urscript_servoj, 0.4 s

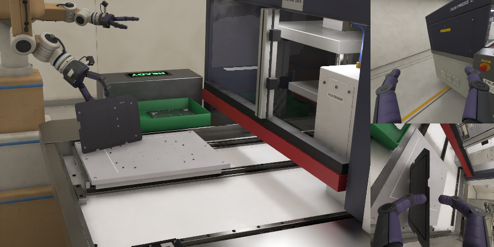R joints -30 85 -59 112 62 -41 110, 231 -603 940, 65 -46 -60, 22 -65 73, 21, tips 0 -19 130, 0 19 131. L joints 7 28 8 82 -44 13 103, 525 300 1047, 82 -56 -7, -57 -81 -14, 126, tips 0 75 146, 0 -74 147. Torso joints 638. Camera -52 -2065 1340, 32 90 -30, 94 -33 1
servoj([-0.5288, 1.4915, -1.0290, 1.9577, 1.0779, -0.7126, 1.9183]) # right
rq_move(212) # right
set_thumb([0.000, -0.019, 0.130]) # right
set_index([0.000, 0.019, 0.131]) # right
servoj([0.1188, 0.4834, 0.1313, 1.4253, -0.7682, 0.2219, 1.7927]) # left
rq_move(0) # left
set_thumb([0.000, 0.075, 0.146]) # left
set_index([0.000, -0.074, 0.147]) # left
set_torso([0.638])

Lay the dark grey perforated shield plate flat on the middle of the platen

servoj([-0.5163, 1.6418, -1.0163, 1.9313, 0.7122, -0.5460, 2.4054]) # right
rq_move(228) # right
set_thumb([0.000, -0.016, 0.129]) # right
set_index([0.000, 0.011, 0.128]) # right
servoj([0.1174, 0.4830, 0.1320, 1.4270, -0.7679, 0.2217, 1.7928]) # left
